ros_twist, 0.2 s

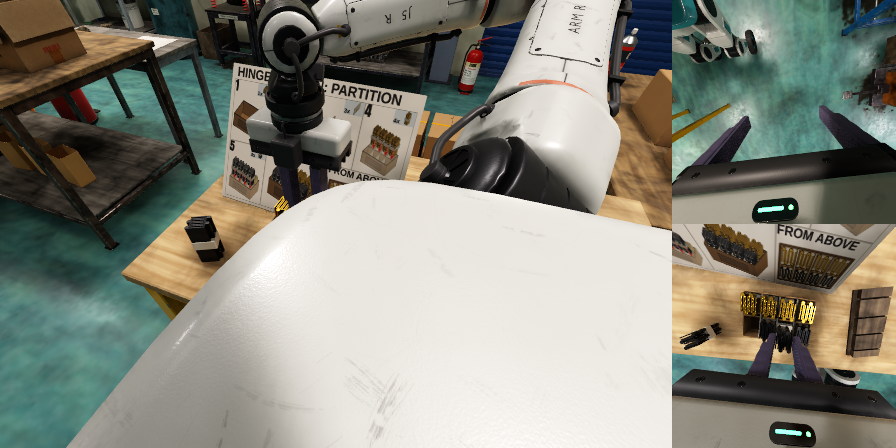R 265 -399 150, -1 0 -100, -100 3 1, 32. L 376 462 346, 0 0 -100, 0 100 0, 128. Base. Head -70 46. Camera 98 -76 503, 24 -65 -72, -94 -34 0

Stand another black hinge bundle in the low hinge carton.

right_twist: {linear: {x: 0.001, y: 0.003, z: -0.050}, angular: {x: 0.00, y: 0.00, z: 0.00}}
right_gripper: {position: 0.022}
left_twist: {linear: {x: 0.000, y: 0.000, z: 0.000}, angular: {x: 0.00, y: 0.00, z: 0.00}}
left_gripper: {position: 0.128}
cmd_vel: {linear: {x: 0.000, y: 0.000}, angular: {z: 0.00}}
head: {pan: 0.00, tilt: 0.00}
